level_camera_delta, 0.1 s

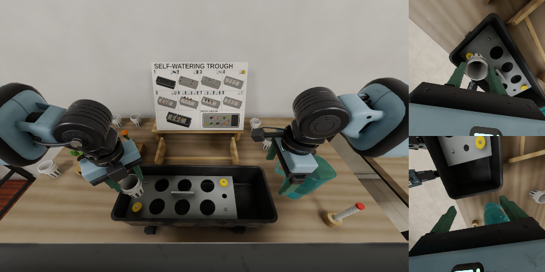R 203 369 216, 0 100 0, 0 0 100, 99. L -210 383 197, 0 100 0, 82 0 57, 50. Base. Head 0 46. Camera 1411, 0 72 70, 100 0 0

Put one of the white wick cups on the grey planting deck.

R500500500 L535506487500500499490 B500500500
